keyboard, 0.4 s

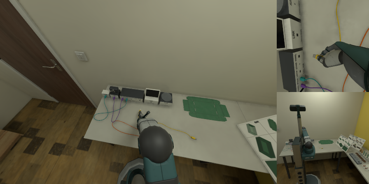R 2 800 355, -43 32 85, 44 89 -12, 0, tips 30 54 118, 23 73 126, 5 40 64. Base. Head 100 54. Camera 877, 0 81 59, 100 0 0

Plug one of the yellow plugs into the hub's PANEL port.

B -22 0 0.0
